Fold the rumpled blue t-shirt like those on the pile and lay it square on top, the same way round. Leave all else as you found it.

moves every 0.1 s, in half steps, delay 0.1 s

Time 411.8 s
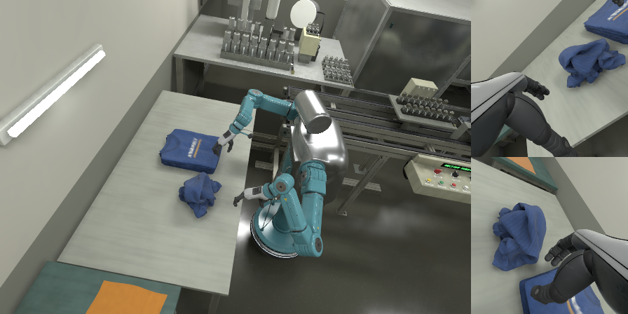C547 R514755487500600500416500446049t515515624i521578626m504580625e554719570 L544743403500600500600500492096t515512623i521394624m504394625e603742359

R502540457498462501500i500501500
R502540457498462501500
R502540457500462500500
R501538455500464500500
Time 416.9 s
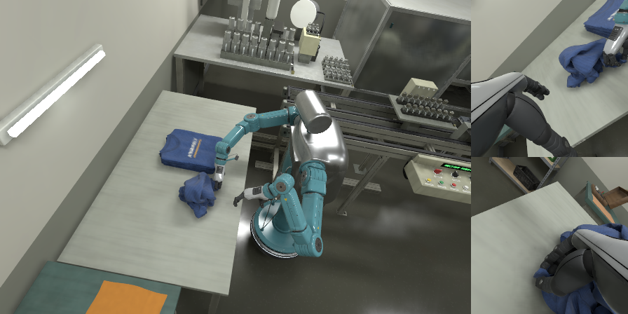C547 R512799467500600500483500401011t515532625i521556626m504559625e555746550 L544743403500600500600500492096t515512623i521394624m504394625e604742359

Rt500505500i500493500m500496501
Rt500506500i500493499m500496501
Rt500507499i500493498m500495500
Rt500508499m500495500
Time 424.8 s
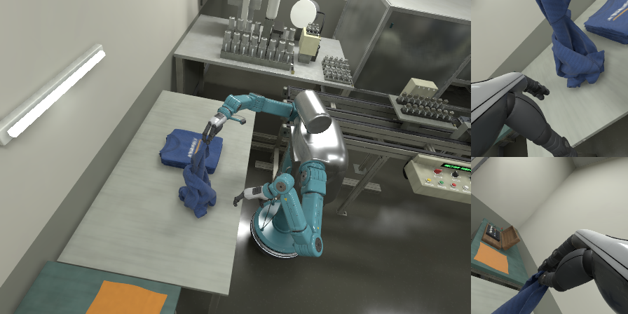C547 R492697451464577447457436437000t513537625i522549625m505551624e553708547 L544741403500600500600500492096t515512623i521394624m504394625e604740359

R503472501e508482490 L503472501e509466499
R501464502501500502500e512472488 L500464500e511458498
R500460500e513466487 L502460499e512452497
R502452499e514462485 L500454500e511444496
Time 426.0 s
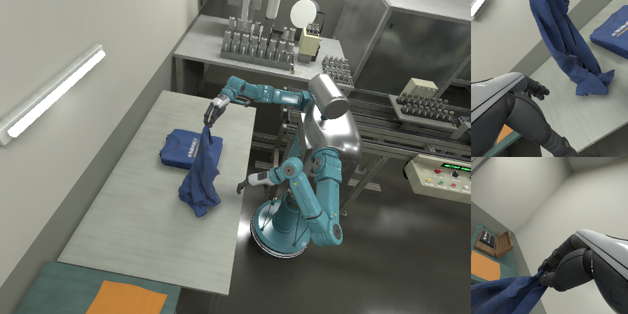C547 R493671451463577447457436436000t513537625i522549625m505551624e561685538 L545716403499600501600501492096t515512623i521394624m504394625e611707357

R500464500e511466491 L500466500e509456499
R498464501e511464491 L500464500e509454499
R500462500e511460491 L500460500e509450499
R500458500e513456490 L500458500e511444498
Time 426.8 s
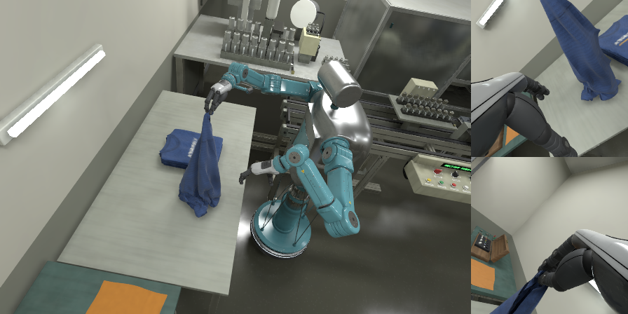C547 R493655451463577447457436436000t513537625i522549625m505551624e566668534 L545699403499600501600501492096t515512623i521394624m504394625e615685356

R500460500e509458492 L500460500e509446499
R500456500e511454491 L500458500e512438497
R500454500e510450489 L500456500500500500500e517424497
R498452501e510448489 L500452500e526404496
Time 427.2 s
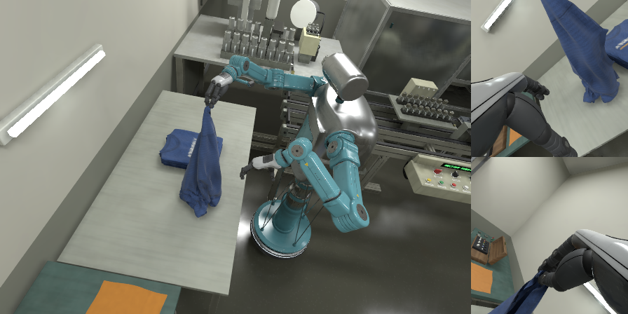C547 R493646451463577447457436436000t513537625i522549625m505551624e568658532 L544691403499600501600501492096t515512623i521394624m504394625e618671355

R500456500e511452491 L500456500e525408499
R500458500e509454492 L500458500e518426499
R498458501e509452492 L500458500e512434500
R497454499e509450492 L498454501e511428503
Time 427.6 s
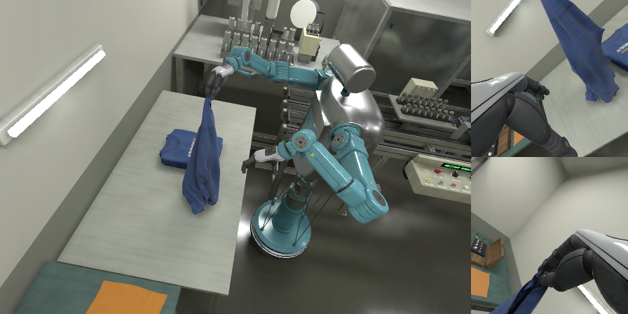C547 R493637451463577447457436436000t513537625i522549625m505551624e570647530 L545681403499600500600501492096t515512623i521394624m504394625e622654355

R500454500e508448490 L498454501e511426503
R502454499e509450492 L500454500e509430504
R500456500e508450493 L500456500e506438503
R498452501e508448490 L500454500e504440502
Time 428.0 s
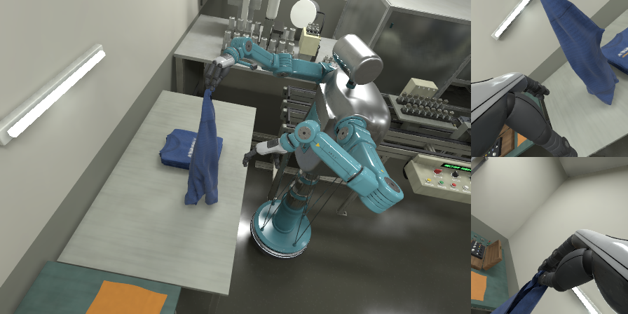C547 R493627451463577447457436436000t513537625i522549625m505551624e572637528 L544671402499600500600501492096t515512623i521394624m504394625e625639356

R498454501e508450493 L500456500e504444502
R502456499e508450493 L498456501500500500500e501446502
R500458500e508452493 L500458500e501450502
R500458500e506454494 L500458500e503450501
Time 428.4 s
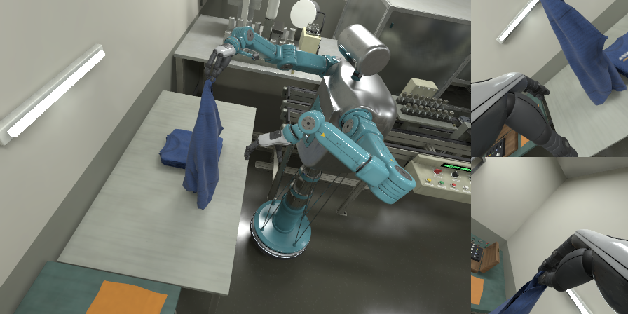C547 R493618451463577448457436436000t513537625i522549625m505551624e574626526 L544662403500600500600500492096t515512623i521394624m504394625e625627356

R500456500e506452494 L500456500e503450501
R500458500e506454494 L500460500e501452502
R500458500e506452494 L500458500e501452502
R500460500e506454494 L500460500e501454502
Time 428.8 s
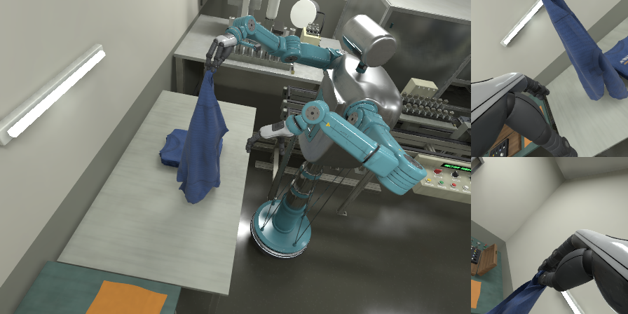C547 R492609451463577448457436436000t513537625i522549625m505551624e575616525 L544653402500600500600501492096t515512623i521394624m504394625e626617356

R500462500e504458495 L500462500e500458500
R500464500e501466497 L500466500e500462500
R500470500e497474502 L500470500e499464498
R500476500e497480502 L500476500e499472498
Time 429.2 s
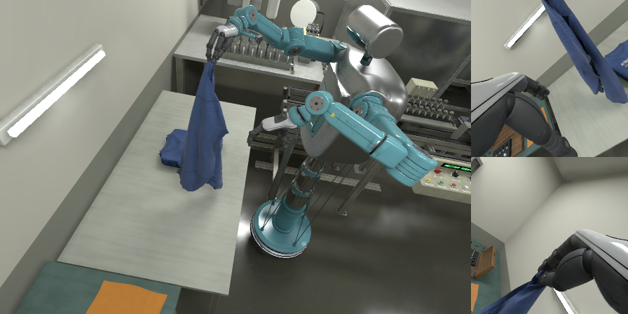C547 R492602451463577447457436436000t513537625i522549625m505551624e575609524 L544646402500600500600500492096t515512623i521394624m504394625e626608356

R498484501e501486502 L500484500
R500490500499500498500e503492498 L500490500
L500496500
hold
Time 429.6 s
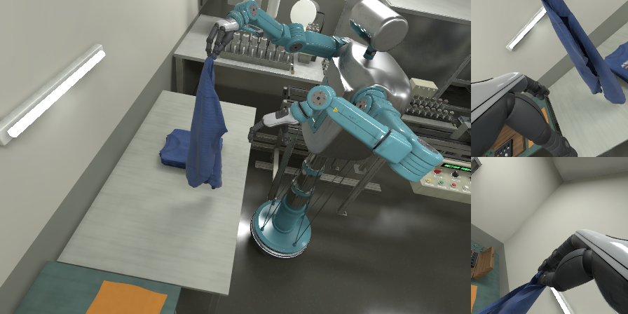C547 R492599451464577447457436437000t513537625i522549625m505551624e575607524 L544643402499600500600501492096t515512623i521394624m504394625e626606356

hold
hold
hold
hold
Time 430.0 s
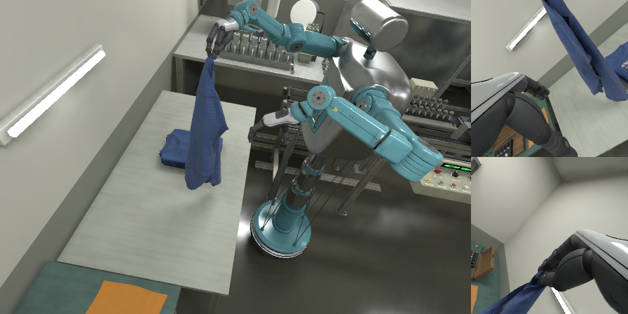C547 R492599451464577447457436437000t513537625i522549625m505551624e575606524 L544643402499600500600501492096t515512623i521394624m504394625e626606356

hold
hold
hold
hold
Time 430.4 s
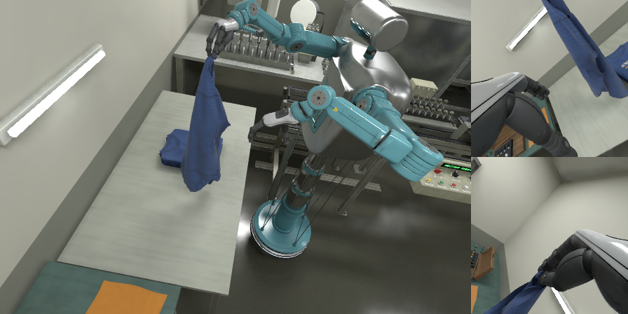C547 R492599451464577447457436437000t513537625i522549625m505551624e575606524 L544643402499600500600501492096t515512623i521394624m504394625e626606356

hold
hold
hold
hold
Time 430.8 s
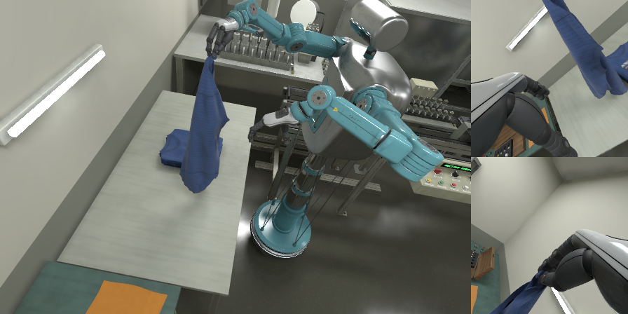C547 R492599451464577447457436437000t513537625i522549625m505551624e575606524 L544643402499600500600501492096t515512623i521394624m504394625e626606356

hold
hold
hold
hold
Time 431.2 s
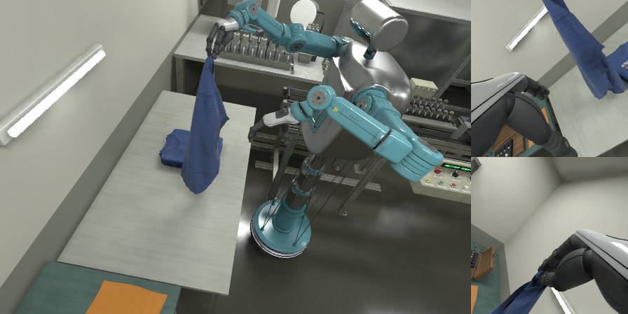C547 R492599451464577447457436437000t513537625i522549625m505551624e575606524 L544643402499600500600501492096t515512623i521394624m504394625e626606356

hold
hold
hold
hold
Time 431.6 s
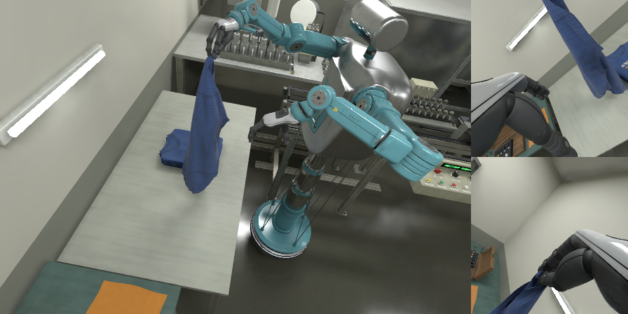C547 R492599451464577447457436437000t513537625i522549625m505551624e575606524 L544643402499600500600501492096t515512623i521394624m504394625e626606356

hold
hold
hold
hold
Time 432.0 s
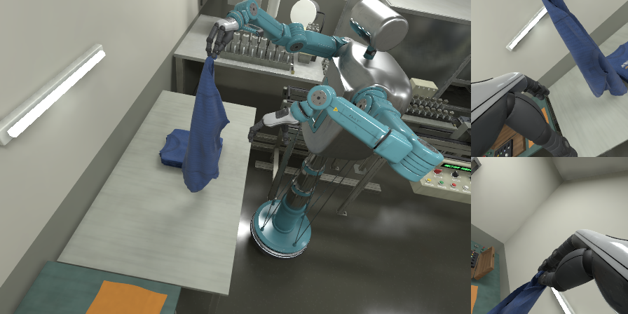C547 R492599451464577447457436437000t513537625i522549625m505551624e575606524 L544643402499600500600501492096t515512623i521394624m504394625e626606356

hold
hold
hold
hold
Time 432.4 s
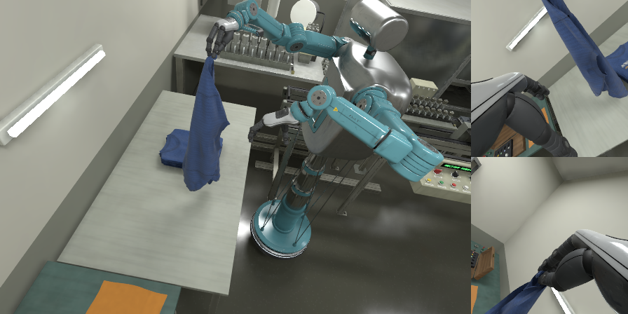C547 R492599451464577447457436437000t513537625i522549625m505551624e575606524 L544643402499600500600501492096t515512623i521394624m504394625e626606356

hold
hold
hold
hold
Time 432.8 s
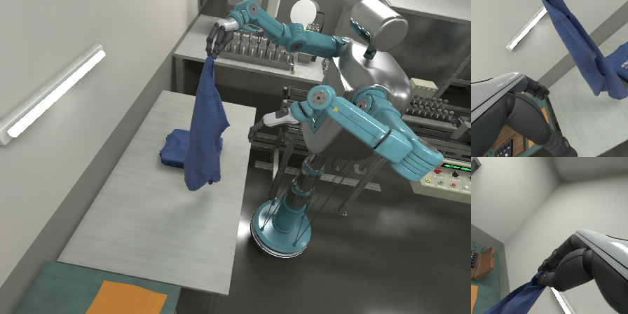C547 R492599451464577447457436437000t513537625i522549625m505551624e575606524 L544643402499600500600501492096t515512623i521394624m504394625e626606356

hold
hold
hold
hold
hold
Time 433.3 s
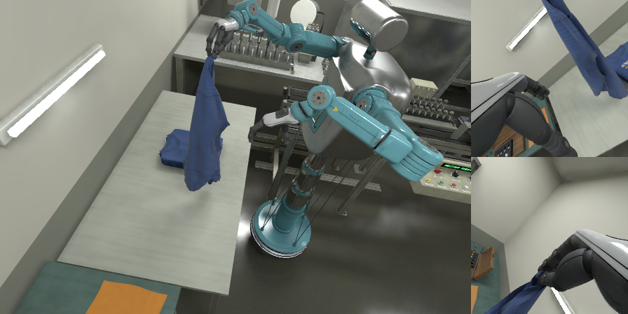C547 R492599451464577447457436437000t513537625i522549625m505551624e575606524 L544643402499600500600501492096t515512623i521394624m504394625e626606356

hold
hold
hold
hold
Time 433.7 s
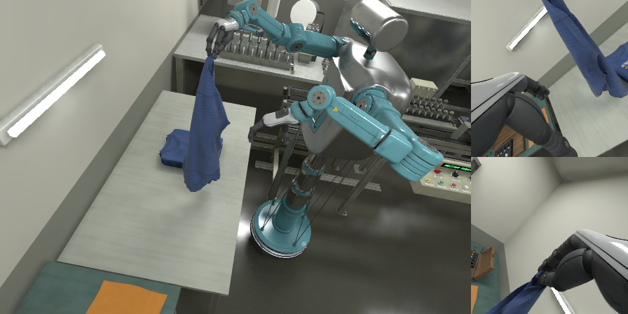C547 R492599451464577447457436437000t513537625i522549625m505551624e575606524 L544643402499600500600501492096t515512623i521394624m504394625e626606356

hold
hold
hold
hold
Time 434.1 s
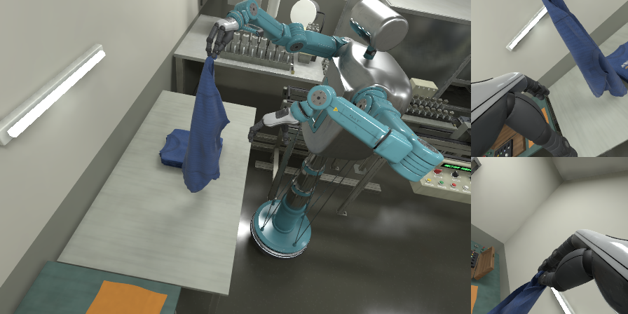C547 R492599451464577447457436437000t513537625i522549625m505551624e575606524 L544643402499600500600501492096t515512623i521394624m504394625e626606356

hold
hold
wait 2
R501498502
B500501500
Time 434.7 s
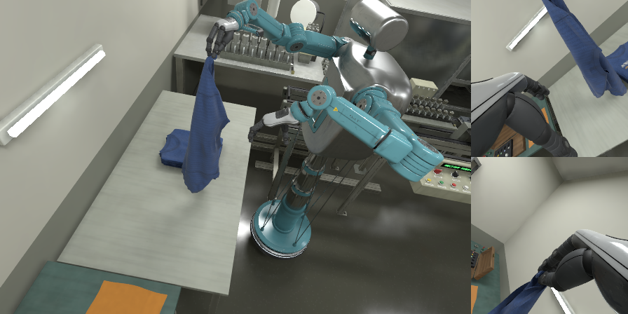C547 R492599451464577447457436437000t513537625i522549625m505551624e575607524 L544643402499600500600501492096t515512623i521394624m504394625e626606356

R502500503 B501502500
R502500503 B501503500
R501500506 B501503499
R502500508 L500500500 B501504499
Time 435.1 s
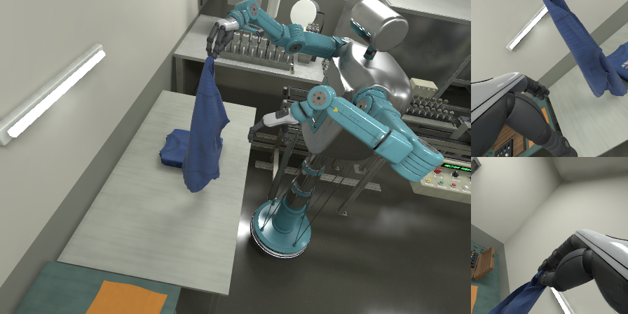C547 R492599451464577447457436437000t513537625i522549625m505551624e574608525 L544643402499600500600501492096t515512623i521394624m504394625e625606355

R505498509 B501504500
R505500509 B501505500
R505500509 B502505499
R506500510 B502506499
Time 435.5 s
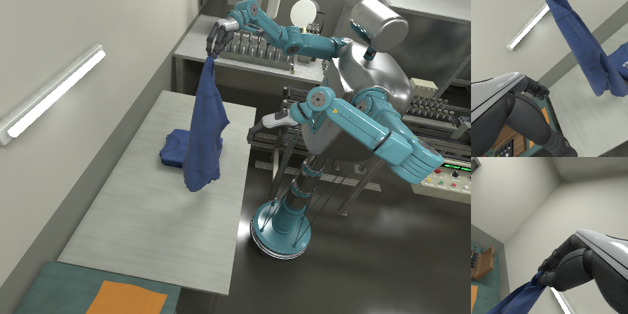C547 R492599451464577447456436437000t513537625i522549625m505551624e572612525 L543643400499600500600501492096t515512623i521394624m504394625e624606353

R504500511 B502507499
R505500513 B502508499
R508498514500498500500 B503508499
R508500514 B503508499
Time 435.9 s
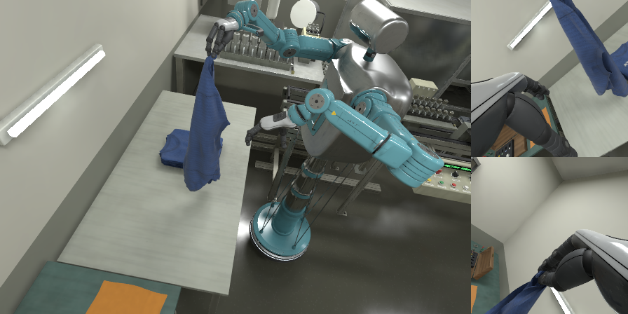C547 R492599451463577447456436437000t513537625i522549625m505551624e569615525 L541643397499600500600501492096t515512623i521394624m504394625e623606350

R507498517 B503509499
R507500519 B502510499
R510500517 B503510499
R512498516 B503511499
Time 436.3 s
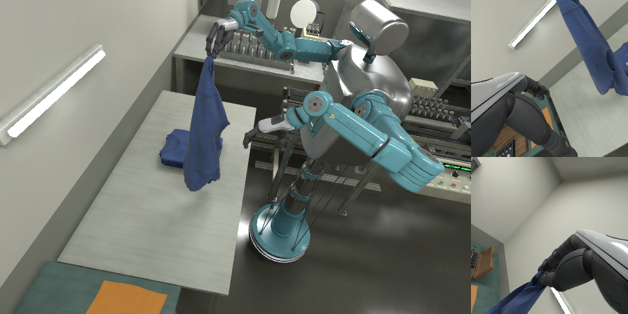C547 R492599451464577447456436437000t513537625i522549625m505551624e567619525 L539643394500600500600501491096t515512623i521394624m504394625e621606346

R508498518 B503511499
R508500521 B503512499
R511500522500498500500 B504512499
R511500522 B504513498
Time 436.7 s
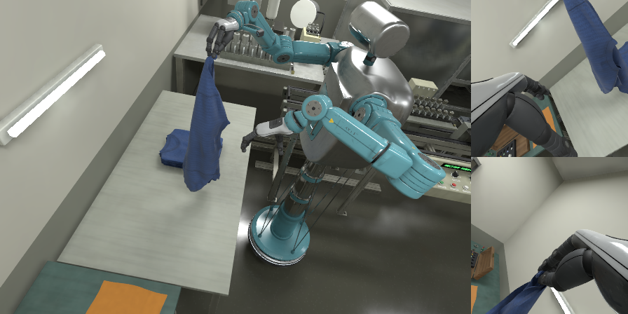C547 R492599451463577447456436437000t513537625i522549625m505551624e565622524 L537643389499600500600501491096t515512623i521394624m504394625e618606341

R511500522 B504513498
R512498523 B504513499
R512500523 B504514499
R511498526 B504514498
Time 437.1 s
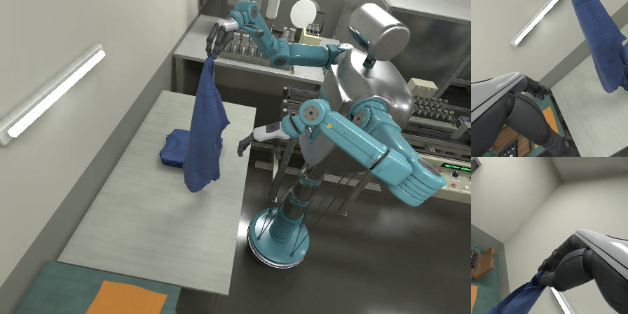C547 R492599451464577447457436437000t513537625i522549625m505551624e562625522 L535643384499600501600501491096t515512623i521394624m504394625e616606335

R512500523500498500500 B505514498
R513500525 B505515498
R514500527 B505515498
R513500525 B504515498
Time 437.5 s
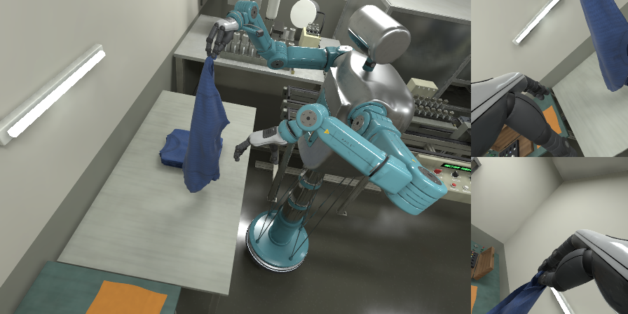C547 R492599451463577447457436437000t513537625i522549625m505551624e560628521 L532643378500600500600501490096t515512623i521394624m504394625e612606329

R514500527 B504516499
R515498529 B505516499
R514498527500498500500 B505516498
R511500526 B505516498
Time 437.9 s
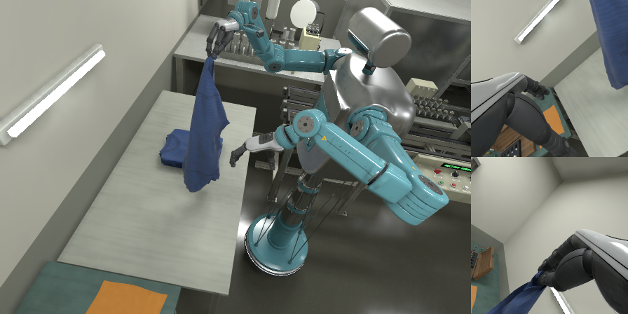C547 R492598450463577447457436437000t513537625i522549625m505551624e558630519 L529643372499600501599501490096t515512623i521394624m504394625e609606323

R513500530 B505516498
R515498529 B505516498
R515498529 B505517498
R515500529500498500500 B505517498
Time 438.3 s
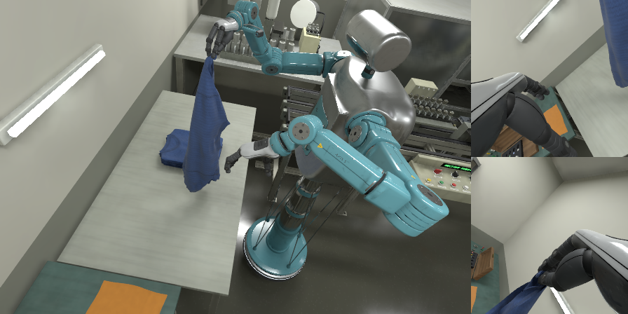C547 R492598450463577447456436437000t513537625i522549625m505551624e556633517 L525643366499600500599501489096t515512623i521394624m504394625e605606316

R514500527 B505517498
R512500528 B505517498
R513500530 B505516498
R516498530 B505516498
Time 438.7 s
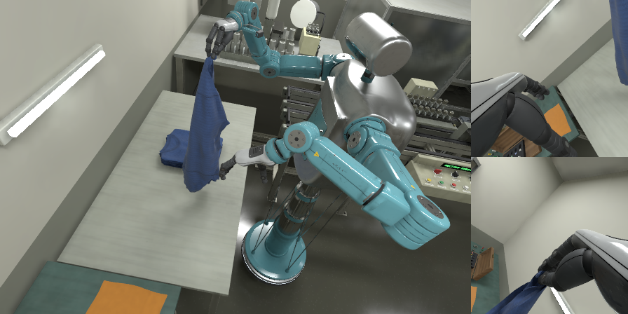C547 R492599450463577447457436437000t513537625i522549625m505551624e554635515 L521643359500600501599501488096t515512623i521394624m504394625e601606309

R516498530 B505516499
R513500530 B505517499
R513500525500498500500 B505517498
R514500527 B505516498
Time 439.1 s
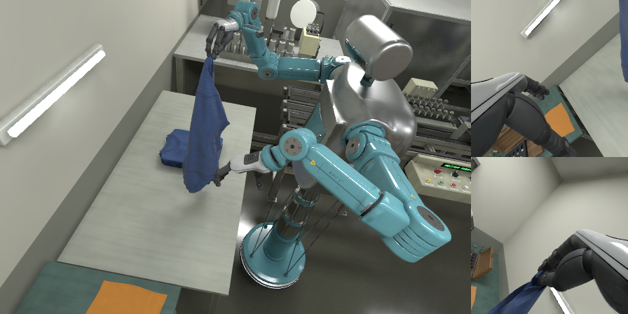C547 R492599450463577447456436437000t513537625i522549625m505551624e552636512 L518643353499600500599501488096t515512623i521394624m504394625e597606302

R514500527 B504516498
R513500530 B504516498
R515498529 B505515498
R513498525502498499500 B505515498
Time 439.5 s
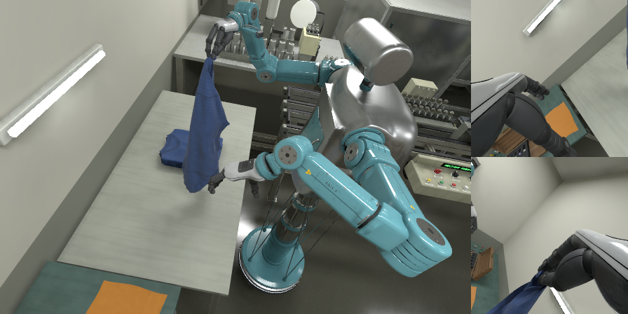C547 R492599450463576447457435437000t513537625i522549625m505551624e552638510 L515643347499600500599501487096t515512623i521394624m504394625e594606295

R511500526 B505515498
R513500525 B504515499
R513498525 B504514499
R513498525 B504514498
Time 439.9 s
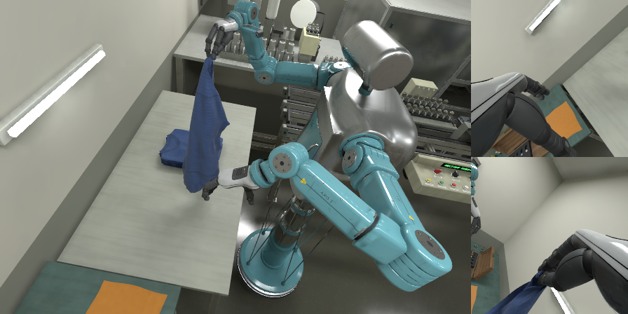C547 R492599449464577448456436437000t513537625i522549625m505551624e550638507 L511643341500600501599501487096t515512623i521394624m504394625e590606289

R512500523 B504514498
R509500523500498500500 B504514499
R511500522 B504513499
R512500521 B504512498
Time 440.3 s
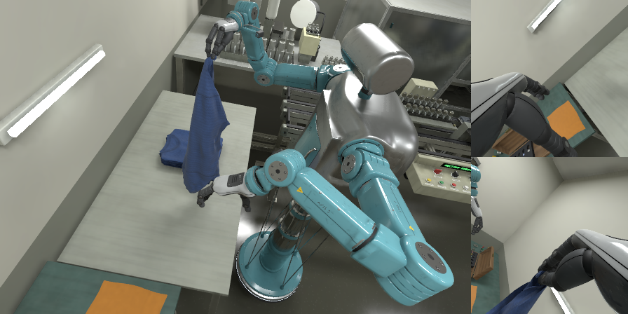C547 R492598449464577447457436436000t513537625i522549625m505551624e550639505 L508643335500600501599501486096t515512623i521394624m504394625e587606284

R512500521 B504512498
R511498522 B503512499
R508498521 B503511499
R508498518 B503510499
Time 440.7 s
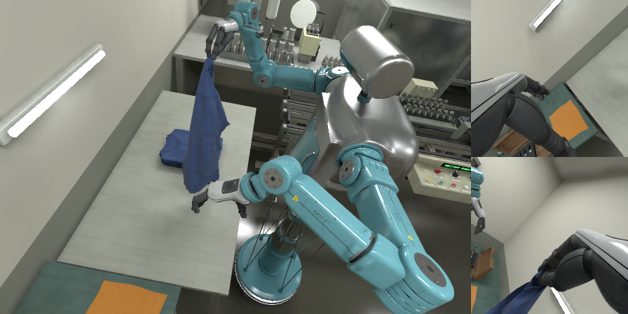C547 R492599449463577448456436437000t513537625i522549625m505551624e549640503 L506643331500600500599501486096t515512623i521394624m504394625e584606279

R510500517 B503510499
R508500518 B503510499
R507500517 B503509499
R505500513500498500500 B503508499
